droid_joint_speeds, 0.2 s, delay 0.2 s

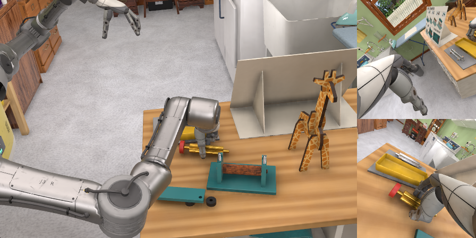R joints 67 33 -58 89 79 -61 -5, 690 18 21, -5 2 -100, 36 93 0, 44, tips 14 20 134, 25 81 136, 7 81 136, -11 44 71. L joints 15 82 22 130 82 -96 40, 490 464 266, 0 0 -100, -100 0 0, 104, tips 9 10 133, 25 -112 135, 6 -113 135, -11 -113 131. Torso joints 643. Camera 510 -903 758, 10 83 -55, 98 -17 -8

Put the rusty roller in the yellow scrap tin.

[0.12, 0.04, 0.07, 0.05, 0.09, -0.12, 0.06, 0.57, 0.000, 0.000, 0.000, 0.000, 0.000, 0.000, 0.000, 0.000, 0.000, 0.000, 0.000, 0.000, 0.00, 0.00, 0.00, 0.00, 0.00, 0.00, 0.00, 0.00, 0.000, 0.000, 0.000, 0.000, 0.000, 0.000, 0.000, 0.000, 0.000, 0.000, 0.000, 0.000, 0.000]
